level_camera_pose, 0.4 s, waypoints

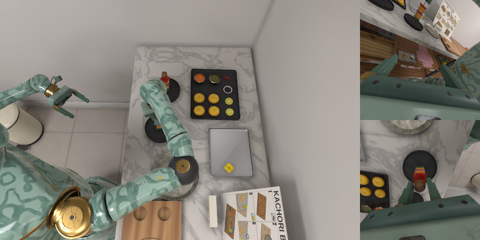R -86 885 402, 0 100 0, -93 0 -36, 34. L -474 971 483, 84 33 -43, -30 -39 -87, 110. Base. Camera 1039, 1 92 40, 100 -1 0
R478721351500600500407500464034 L381743371584533457470461413110 B500500500

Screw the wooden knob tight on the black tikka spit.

R478721351500600500472500404034 L382743371
